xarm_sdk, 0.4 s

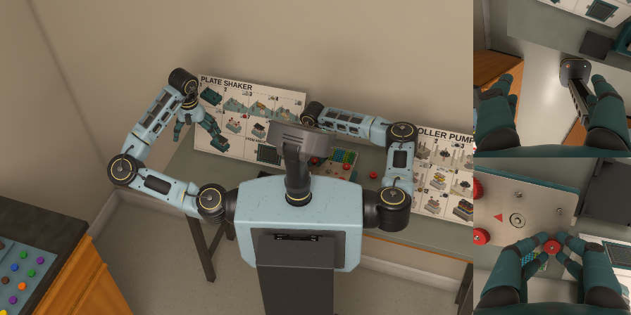R 488 -16 103, 0 -1 -100, 6 100 -1, 10, tips 18 -13 131, 19 14 131, -19 14 131, -19 -13 131. L 379 347 345, 0 0 -100, 0 -100 0, 112, tips 19 66 131, 19 -66 131, -19 -66 131, -19 66 131. Base. Camera -830 -96 1638, 64 17 -75, 12 -98 -12
right.set_servo_cartesian([488.4, -15.6, 103.1, -179.7, 0.0, 176.8])
right.set_gripper_position(79)
right.move_thumb(18.4, -13.1, 131.1)
right.move_index(18.6, 13.5, 131.3)
right.move_middle(-18.6, 13.7, 131.0)
right.move_ring(-18.6, -13.4, 131.0)
left.set_servo_cartesian([378.8, 347.1, 344.7, 179.9, 0.1, 0.0])
left.set_gripper_position(850)
left.move_thumb(18.6, 66.1, 131.0)
left.move_index(18.6, -66.1, 131.0)
left.move_middle(-18.6, -66.1, 131.0)
left.move_ring(-18.6, 66.1, 131.0)
base.move(0.0, 0.0, 0.0)

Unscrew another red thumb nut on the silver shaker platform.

right.set_servo_cartesian([488.0, -15.4, 102.1, -179.8, -0.2, 174.8])
right.set_gripper_position(32)
right.move_thumb(18.4, -8.1, 131.1)
right.move_index(18.6, 8.5, 131.3)
right.move_middle(-18.6, 8.7, 131.0)
right.move_ring(-18.6, -8.3, 131.0)
left.set_servo_cartesian([379.0, 347.5, 344.4, 180.0, 0.1, 0.0])
